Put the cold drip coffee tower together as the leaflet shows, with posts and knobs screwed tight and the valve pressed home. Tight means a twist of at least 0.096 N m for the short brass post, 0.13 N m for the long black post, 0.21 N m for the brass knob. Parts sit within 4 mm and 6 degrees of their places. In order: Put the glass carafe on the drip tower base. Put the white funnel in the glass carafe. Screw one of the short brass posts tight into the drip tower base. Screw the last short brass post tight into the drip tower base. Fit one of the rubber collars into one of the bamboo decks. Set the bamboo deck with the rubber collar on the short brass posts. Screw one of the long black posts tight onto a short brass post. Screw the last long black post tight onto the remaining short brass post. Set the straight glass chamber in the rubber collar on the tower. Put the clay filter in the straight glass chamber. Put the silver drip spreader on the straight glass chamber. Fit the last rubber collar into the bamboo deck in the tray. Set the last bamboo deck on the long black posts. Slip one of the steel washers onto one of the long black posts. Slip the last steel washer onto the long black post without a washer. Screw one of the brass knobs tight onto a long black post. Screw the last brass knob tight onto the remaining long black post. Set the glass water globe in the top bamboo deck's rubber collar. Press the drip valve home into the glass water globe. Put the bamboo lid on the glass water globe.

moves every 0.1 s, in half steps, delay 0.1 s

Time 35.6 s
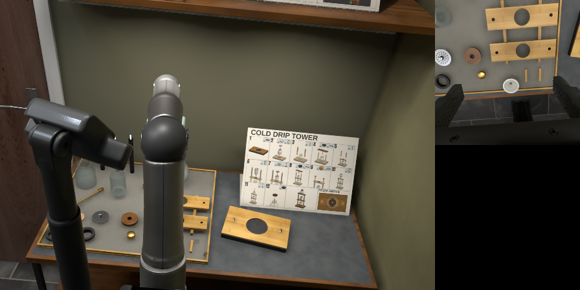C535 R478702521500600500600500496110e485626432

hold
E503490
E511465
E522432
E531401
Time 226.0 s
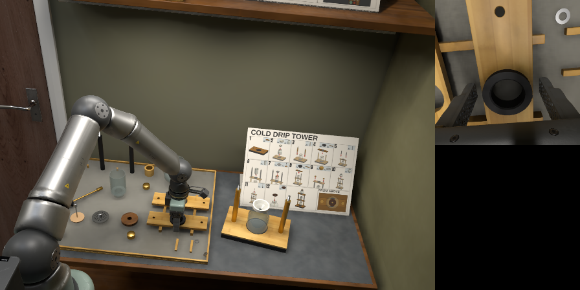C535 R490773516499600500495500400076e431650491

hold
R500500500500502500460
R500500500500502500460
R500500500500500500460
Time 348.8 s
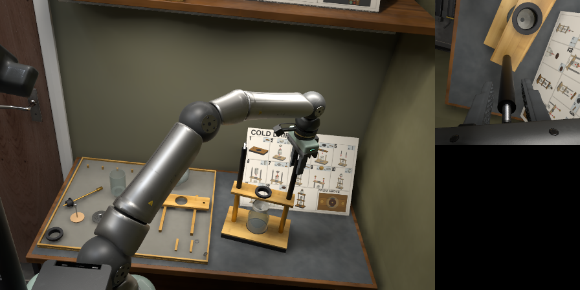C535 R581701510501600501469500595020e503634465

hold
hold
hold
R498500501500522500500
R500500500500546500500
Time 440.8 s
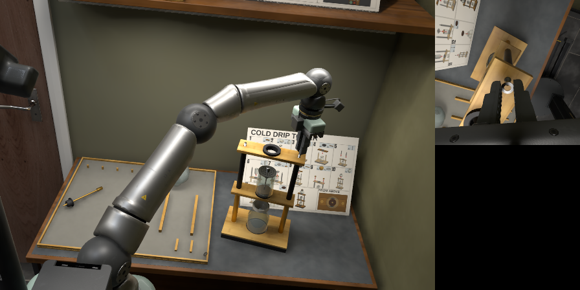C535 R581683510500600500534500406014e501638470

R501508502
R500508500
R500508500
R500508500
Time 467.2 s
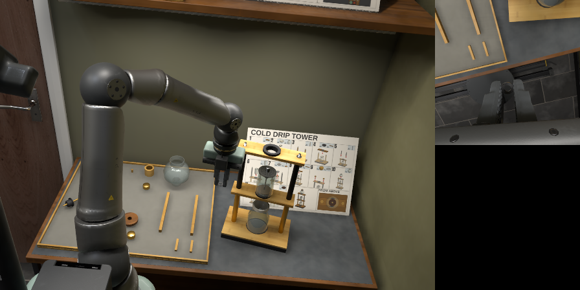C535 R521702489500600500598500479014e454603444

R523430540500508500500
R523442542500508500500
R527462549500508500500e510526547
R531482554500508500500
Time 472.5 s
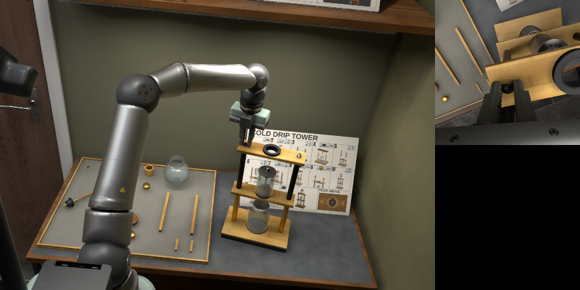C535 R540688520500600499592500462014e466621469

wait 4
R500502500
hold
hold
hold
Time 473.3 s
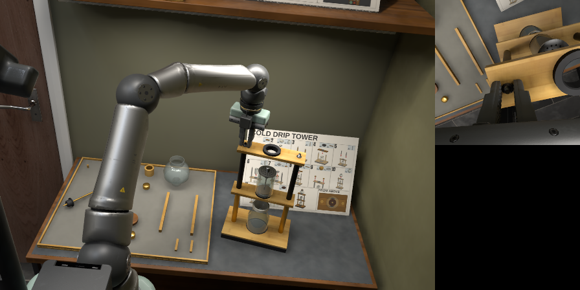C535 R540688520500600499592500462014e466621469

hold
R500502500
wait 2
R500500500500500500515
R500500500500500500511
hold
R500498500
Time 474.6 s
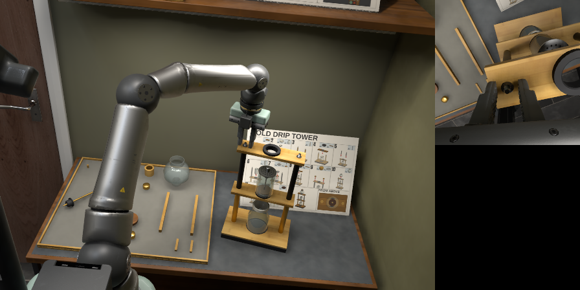C535 R540688520500600499592500462025e466621469

R500476500
R500472500
R500476500
R500482500
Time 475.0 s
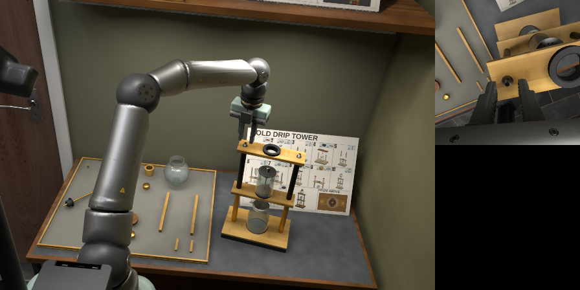C535 R540683520500600499592500462025e466620468

R500490500
hold
hold
R480500495500498500503
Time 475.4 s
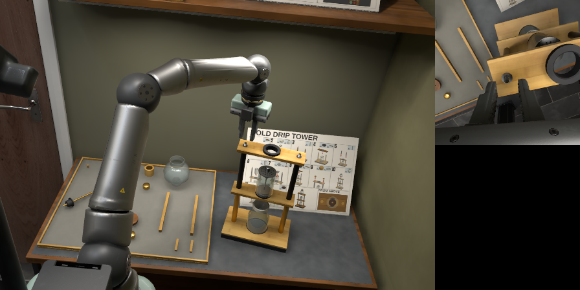C535 R540681520500600499592500462025e466619467

R460500488500494500507
R437498479500492500500e450468467
R423500475500492500503
R414506473500490500500
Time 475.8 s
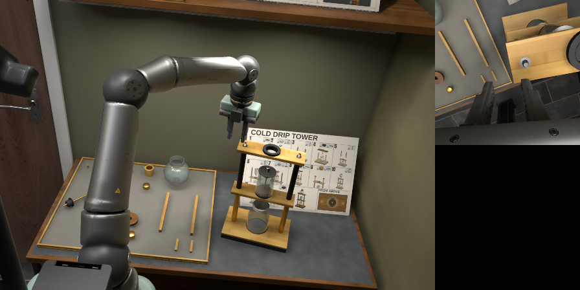C535 R529681517500600500594500466035e460615463

R417514474500490500500
R422530477500488500500e457474453
R424544478500488500505
R427552480498488501500
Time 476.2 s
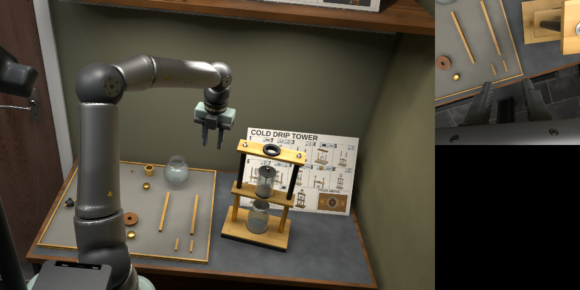C535 R513685512500600500596500473035e449607451

R430552479498488501500
R431554481501490502500
R430554479501490502504
R431554481500488500500e476494479
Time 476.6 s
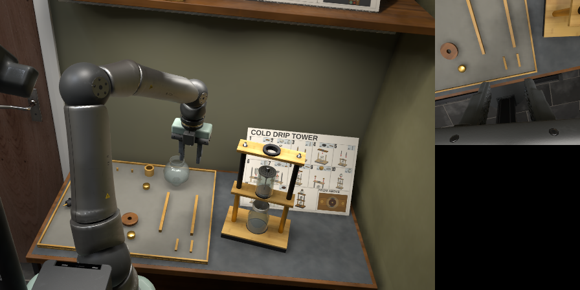C535 R496698507500600500598500482044e444603443

R431554481500488500500
R428554479500488500500
R430552479500488500503
R433556482500488500500
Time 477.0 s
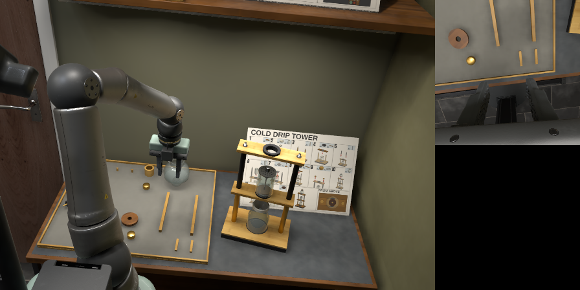C535 R480710502500600500600500491047e439602439

R439564487500488500500
R446570491500490500500
R450574497500490500500
R451578496498488501500e472528542
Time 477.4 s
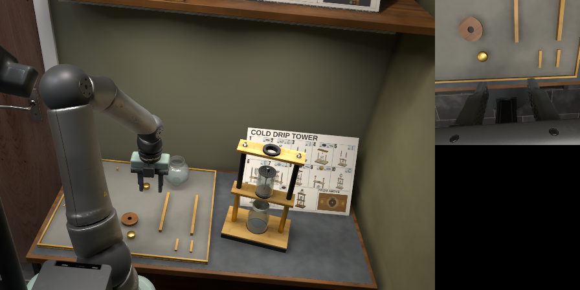C535 R467725500500600500600500500047e435604441

R453578496501488502500
R453576496501488502500
R455574495500490500500
R462572496500492500500e482534544
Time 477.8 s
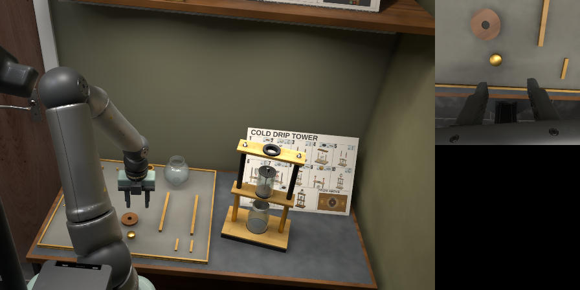C535 R457742499500600499600500509047e430610451

R470568495500492500500
R484562496
R494556500
R498542501
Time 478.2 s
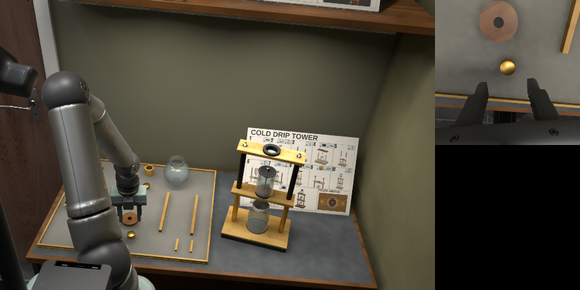C535 R451757498501600499599500513047e427618460

R500528500
R500514500
hold
hold
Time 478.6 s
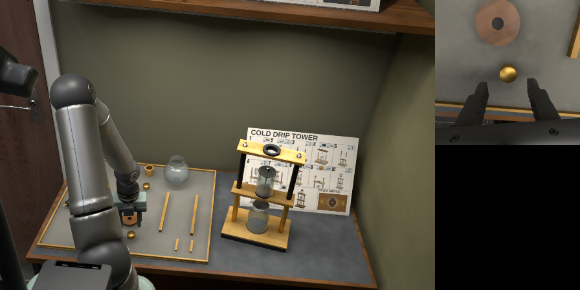C535 R451762498500600499599500513047e429622466

hold
R500508500
R501518502501500502497
R502526501501500502507
R502532501
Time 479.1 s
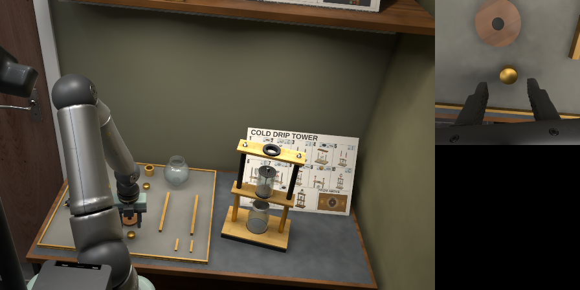C535 R451764498500600499599500513046e430623468

R500532500e506522523
R502528499
R502524499
R501522502
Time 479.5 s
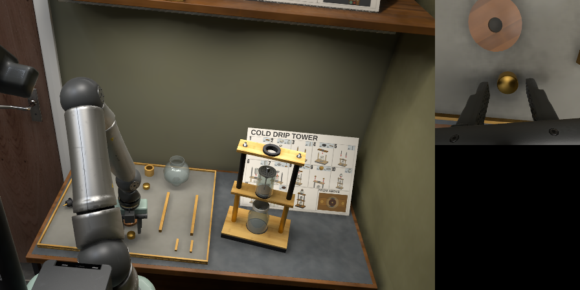C535 R452771498500600499599500513044e433628473

R501518502
R500512500
R500506500
hold
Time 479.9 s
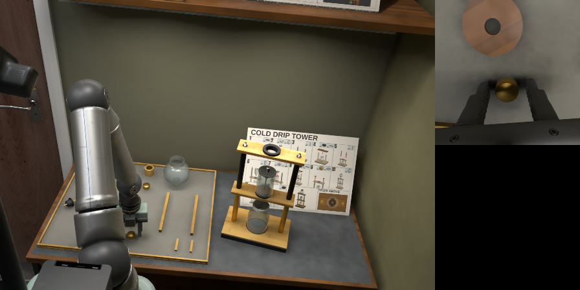C535 R452775499499600499599501513044e435630476

hold
hold
R500502500
hold
hold
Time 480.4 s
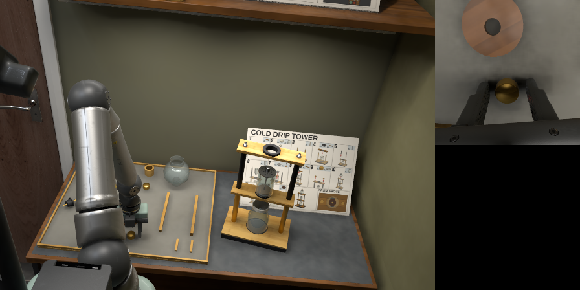C535 R452776499499600499599501513044e435631476

hold
R499500502500500500460
R499500502500500500460
R500500500500500500464
hold
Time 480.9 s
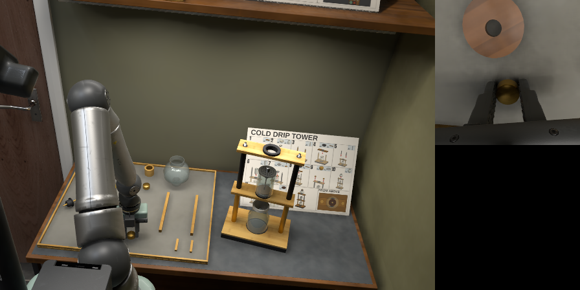C535 R451776499500600499599501513027e435631476

hold
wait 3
R502488499
R502474499
R504460499
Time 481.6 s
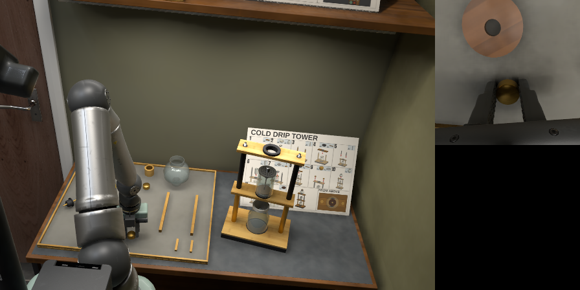C535 R452775499499600499599501513027e435630475

R508446498499498498500
R516432498499488498500
R521424501500478500500
R529420501500472500500
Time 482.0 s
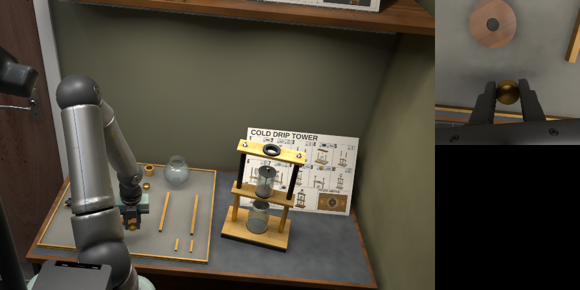C535 R453763499500600500598500517027e432622467

R531416498500470500500
R531416498500470500500e509454440
R531416500499470498500
R533418500499470498500
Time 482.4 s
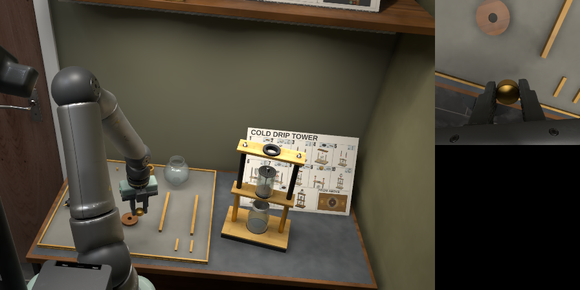C535 R460744498500600500592500539027e435611454

R539422498500470500500
R548426500498472501500
R556428500498472501500
R558432501500474500500
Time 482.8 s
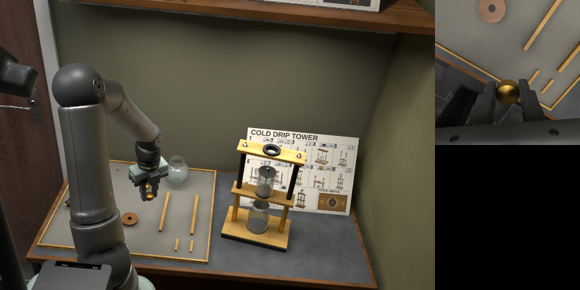C535 R469727498500600500581500559027e441603442

R560432501499474498500
R560432499499474498500
R561432497500474500500
R561432497500474500500
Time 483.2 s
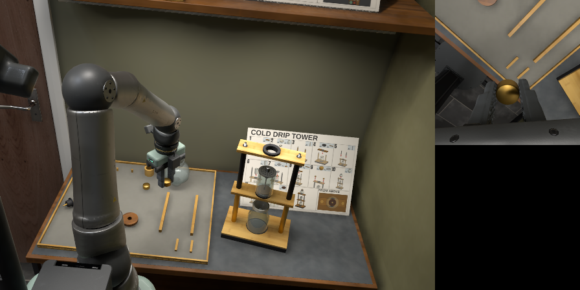C535 R480713498500600500569500572027e449599433

R560432499500474500500
R560432499500474500500
R562434500500474500500
R567446503500474500500
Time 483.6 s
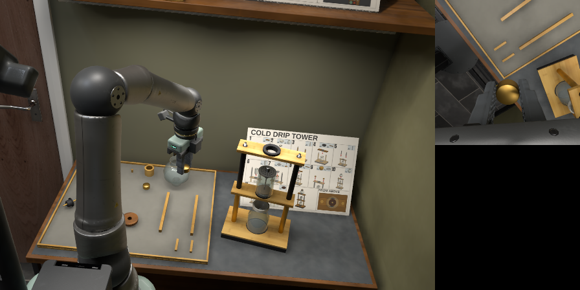C535 R495696497500600500551500586027e454597427

R572458506500476500500e506508530
R581470510499478498500
R585476511499480498500
R589480510500482500500
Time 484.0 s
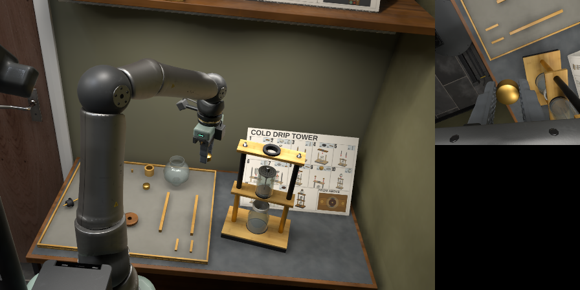C535 R511686498500600500534500594027e457599433

R590480512502480499500
R588478512502480499500
R587478510500480500500
R587478510500480500500
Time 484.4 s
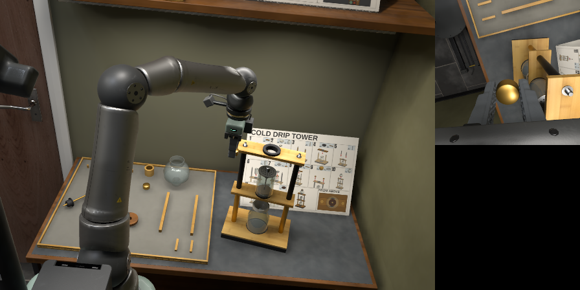C535 R531681501500600500520500598027e464603444

R587480510499480498500e551534545
R585482511501482498500
R582484512502482499500
R575492511500484500500
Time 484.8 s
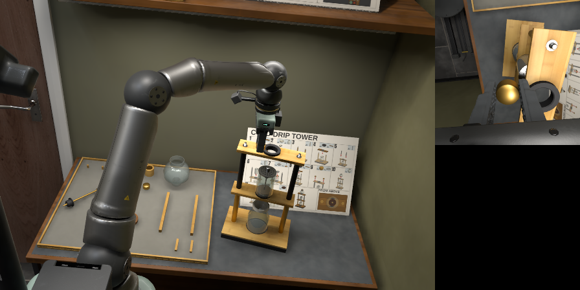C535 R550677503501600500504500600027e475611453

R569500513500486500500
R564502514500488500500
R563502513502488499500
R564502514502488499500
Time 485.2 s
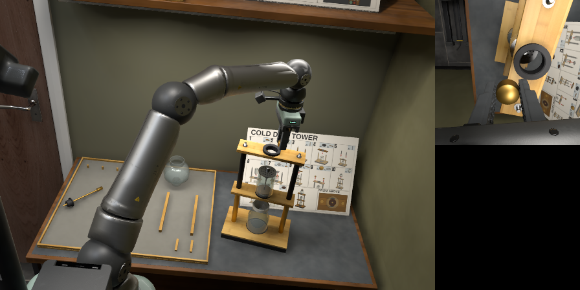C535 R564676506500600500494500600027e489620459

R561502513500488500500
R551502512500492500500
R535502507502494499500
R517500504
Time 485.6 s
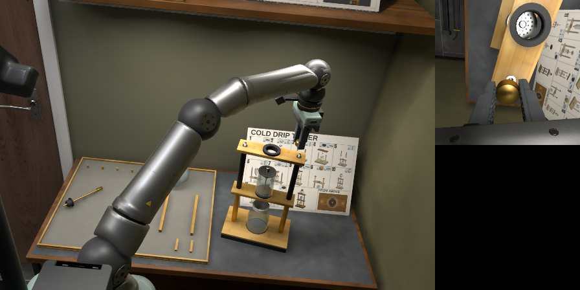C535 R578676509500600500485500599027e504631461

hold
hold
hold
R501504502499498498500
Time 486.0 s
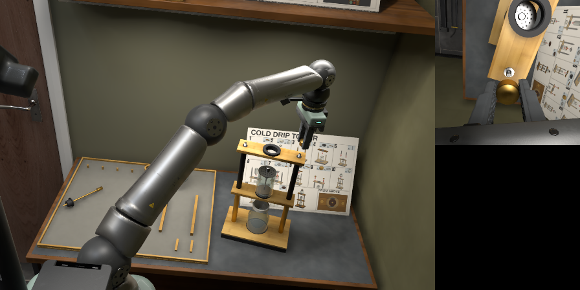C535 R581676509500600501483499599027e506633461

R499510502500496500500
R499514502498494501500
R498518501500494500500
R499522502500494500500e490498509
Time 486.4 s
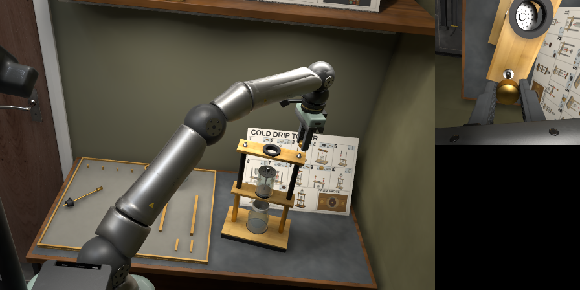C535 R581678510500600500481500598027e506633462

R499520502500492500500
R501518502500494500500
R500510500500496500500
R500504500
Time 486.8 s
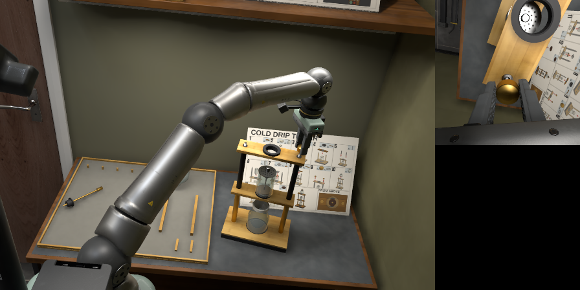C535 R581683510500600500476500597027e504633463

hold
hold
hold
R498500501
R498502499
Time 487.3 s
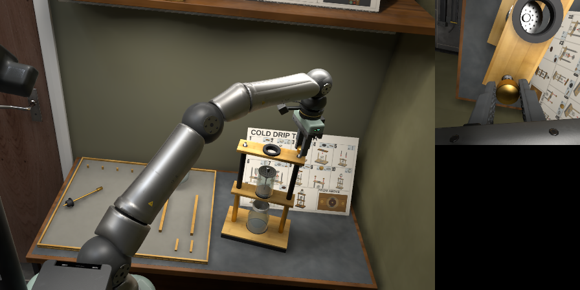C535 R581684510500600500475500597027e504633463

R499504498
R500506500
hold
R498504501
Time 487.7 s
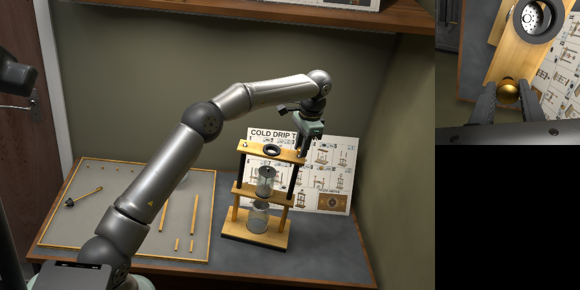C535 R581684510500600500475500597027e504632463

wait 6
R499504502
R499506502
hold
hold
R498506501500518500500
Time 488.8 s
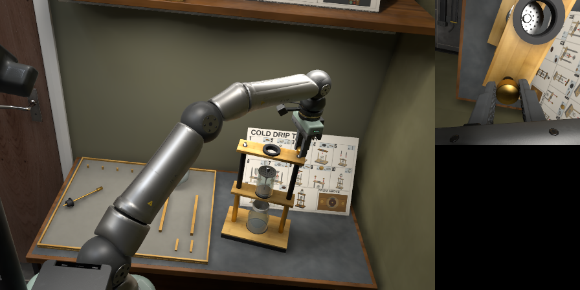C535 R581684510501600500475500597027e504632463

R498506501500538500500
R498506501501560502500
R499506502501578502500
R501506502500586500500e493512514
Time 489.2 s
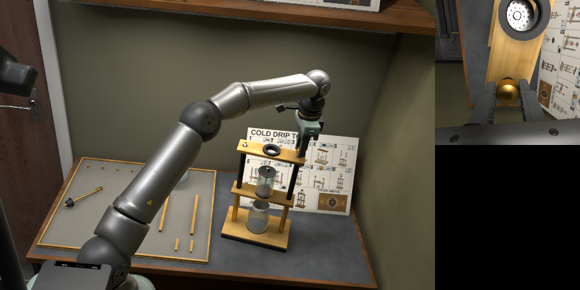C535 R580684510501600500502500600027e503632464

R500500500500586500500
R500498500500584500500
R500498500500584500500
R500500500500586500500
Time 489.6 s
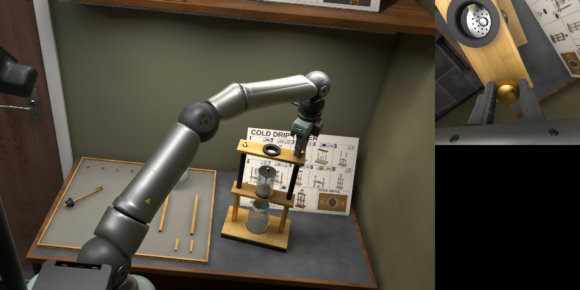C535 R580685510500600500562500578027e502634466

R500500500498586501500
R500500500500584500500e495512514
R499500498500584500500
R499498498500586500500
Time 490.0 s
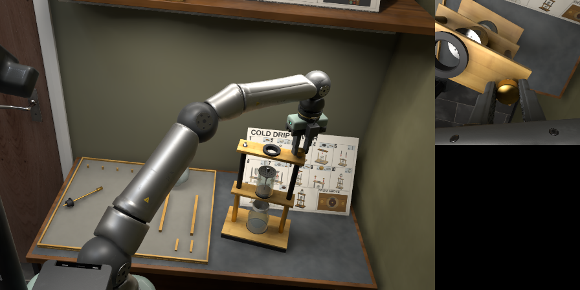C535 R581685511500600500597500525027e501636468

R499498498501586502500
R498498499501584502500
R497500497498582501500e495510512
R495500497498568501500
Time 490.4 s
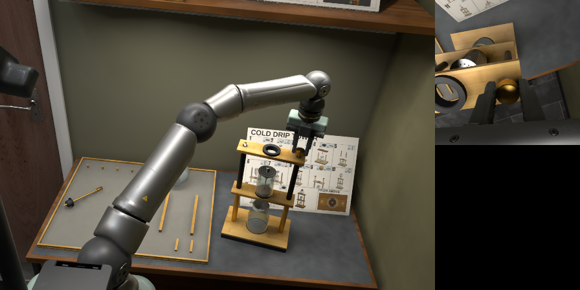C535 R581685511500600500592500461027e500637469

R496500499499548502500
R496500499501526502500
hold
hold
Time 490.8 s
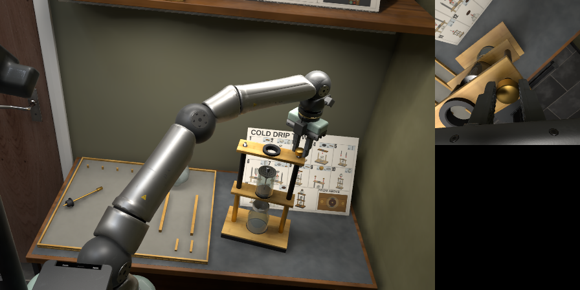C535 R581685510500600500570500429027e500639471

hold
R498500501
hold
hold
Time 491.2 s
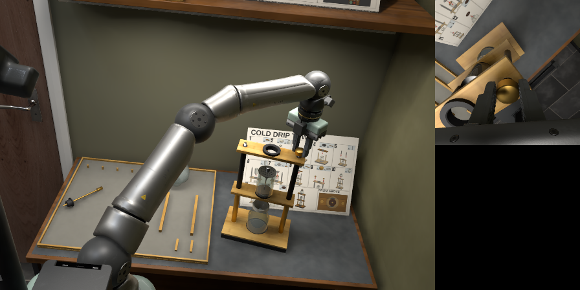C535 R581685510500600500570500428027e500639471

R500502500
hold
hold
hold
R500502500
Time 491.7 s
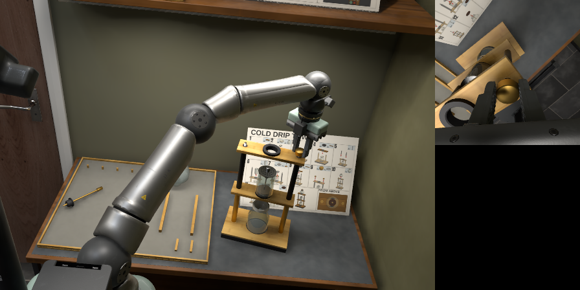C535 R581685510500600500570500429027e500639471

hold
R498502501
hold
hold
R498502501
R498504501
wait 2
R498504501501520502500
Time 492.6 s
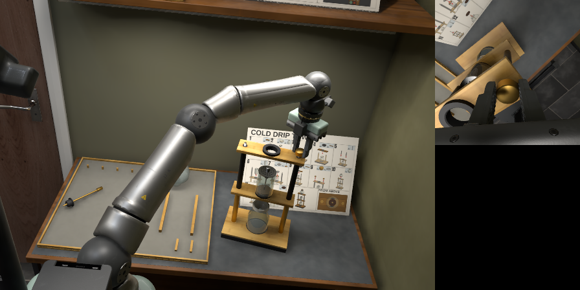C535 R581686510500600500570500429027e500639471

R498502501501542502500
R498502501500566500500
R498502501500586500500e493510514
R498502501500594500500
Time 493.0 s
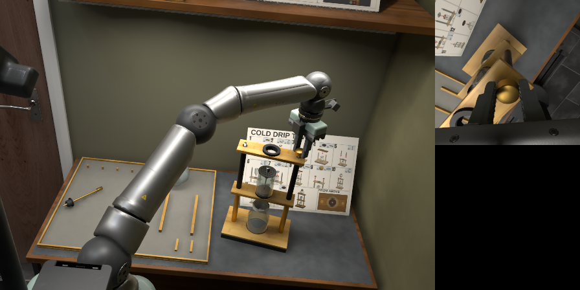C535 R581686510500600500546500411027e500640471

R498502501500594500500
R498502501500594500500
R499502502501596502500
R499502502500596500500e499514511
